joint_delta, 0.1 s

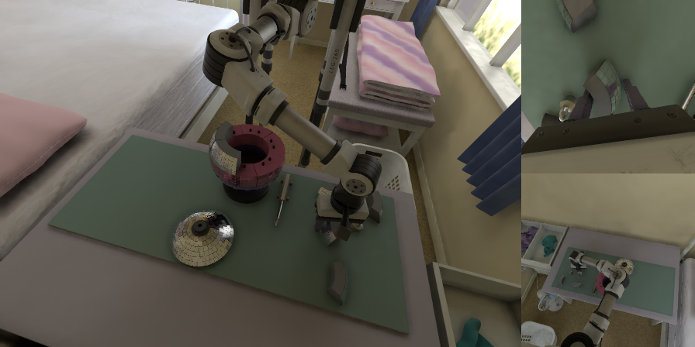R joints 19 91 -108 94 -89 71 62, 716 234 28, -1 1 -100, 20 -98 -1, 53. Torso joints 648. Base. Camera 1069 97 604, -64 -12 -76, -26 96 7

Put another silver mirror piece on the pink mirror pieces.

R501500500501500500500497 B500500500
